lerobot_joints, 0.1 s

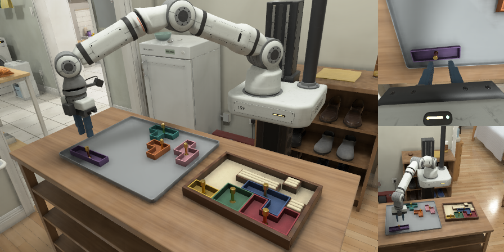R joints 29 59 52 0 68 -31, 689 -353 973, 0 1 -100, -3 100 1, 32. Torso joints 555. Base. Camera 1131 409 1378, -71 -54 -45, -58 81 -6
{"j1.pos": 29.4, "j2.pos": 59.3, "j3.pos": 52.3, "j4.pos": 0.4, "j5.pos": 68.5, "j6.pos": -31.1, "grip.pos": 29, "t1.pos": 555.2, "forward.pos": 0.0, "left.pos": 0.0, "turn_left.pos": 0.0}

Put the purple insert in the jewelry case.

{"j1.pos": 30.3, "j2.pos": 62.6, "j3.pos": 49.2, "j4.pos": 0.1, "j5.pos": 68.2, "j6.pos": -31.9, "grip.pos": 29, "t1.pos": 555.2, "forward.pos": 0.0, "left.pos": 0.0, "turn_left.pos": 0.0}
